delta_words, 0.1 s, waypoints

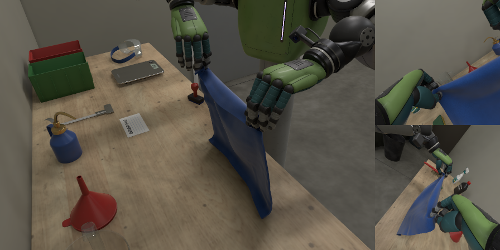R 2 296 670, 0 100 0, 27 0 -96, 0, tips 15 53 119, 29 53 125, 5 50 123, -12 49 122, -27 51 110. L 101 317 447, -45 87 -22, 78 50 37, 0, tips 16 -45 122, 16 -60 126, 3 -55 125, -12 -50 122, -28 -52 109. Camera 1476, -5 58 81, 100 9 0

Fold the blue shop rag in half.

R left 36 down 19 near 18 cw 1t504517490i491484492m500496497r500500500l500501500 L left 33 down 20 near 17 tipaway 0t503474486i503522491m501508496r500499500l500500500
